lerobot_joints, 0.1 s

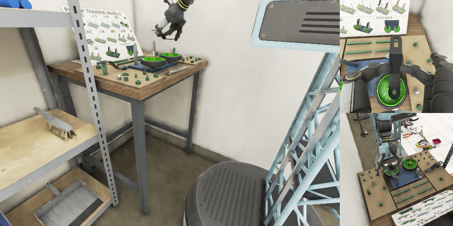R joints 23 30 -6 131 -28 -26 104, 659 -274 952, 66 -17 -73, -21 -98 4, 21, tips 0 -26 158, 30 96 176, 0 19 160, -30 96 176. Torso joints 525. Base. Camera 149 585 1012, 40 -78 -49, -88 -48 3
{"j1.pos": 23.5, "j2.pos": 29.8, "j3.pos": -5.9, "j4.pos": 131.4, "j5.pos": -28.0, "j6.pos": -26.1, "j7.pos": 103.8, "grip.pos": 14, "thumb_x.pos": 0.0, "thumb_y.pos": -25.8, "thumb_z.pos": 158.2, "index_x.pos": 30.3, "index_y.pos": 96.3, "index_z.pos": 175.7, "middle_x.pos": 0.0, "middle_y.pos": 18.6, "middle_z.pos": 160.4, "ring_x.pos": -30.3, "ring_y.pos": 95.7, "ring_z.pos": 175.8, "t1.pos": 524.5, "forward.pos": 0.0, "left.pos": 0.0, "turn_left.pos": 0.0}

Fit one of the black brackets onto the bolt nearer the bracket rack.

{"j1.pos": 26.2, "j2.pos": 31.1, "j3.pos": -4.0, "j4.pos": 131.7, "j5.pos": -32.8, "j6.pos": -28.4, "j7.pos": 103.8, "grip.pos": 4, "thumb_x.pos": 0.0, "thumb_y.pos": -21.9, "thumb_z.pos": 157.0, "index_x.pos": 30.3, "index_y.pos": 95.0, "index_z.pos": 176.3, "middle_x.pos": 0.0, "middle_y.pos": 10.9, "middle_z.pos": 156.4, "ring_x.pos": -30.3, "ring_y.pos": 95.0, "ring_z.pos": 176.1, "t1.pos": 524.6, "forward.pos": 0.0, "left.pos": 0.0, "turn_left.pos": 0.0}
